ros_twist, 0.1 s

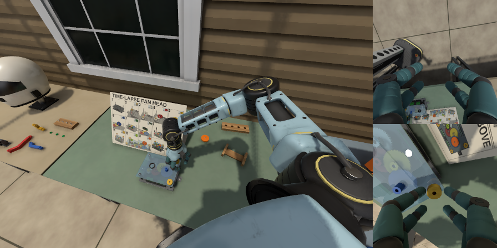R 381 -151 89, -12 -3 -99, 20 -98 1, 29, tips 19 -22 131, 19 23 131, -19 22 131, -19 -22 131. L 236 472 371, 0 0 -100, 82 57 0, 40, tips 19 28 131, 19 -28 131, -19 -28 131, -19 27 131. Base. Head -30 48. Camera 121 -38 676, 58 -34 -74, -50 -87 0

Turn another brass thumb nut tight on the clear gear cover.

right_twist: {linear: {x: 0.018, y: -0.026, z: 0.000}, angular: {x: 0.01, y: 0.02, z: 2.18}}
right_gripper: {position: 0.029}
right_thumb: {thumb_x: 0.000, thumb_y: 0.000, thumb_z: 0.000}
right_index: {index_x: 0.000, index_y: 0.000, index_z: 0.000}
right_middle: {middle_x: 0.000, middle_y: 0.000, middle_z: 0.000}
right_ring: {ring_x: 0.000, ring_y: 0.000, ring_z: 0.000}
left_twist: {linear: {x: 0.000, y: 0.000, z: 0.000}, angular: {x: 0.00, y: 0.00, z: 0.00}}
left_gripper: {position: 0.040}
left_thumb: {thumb_x: 0.000, thumb_y: 0.000, thumb_z: 0.000}
left_index: {index_x: 0.000, index_y: 0.000, index_z: 0.000}
left_middle: {middle_x: 0.000, middle_y: 0.000, middle_z: 0.000}
left_ring: {ring_x: 0.000, ring_y: 0.000, ring_z: 0.000}
cmd_vel: {linear: {x: 0.000, y: 0.000}, angular: {z: 0.00}}
head: {pan: 0.00, tilt: 0.00}
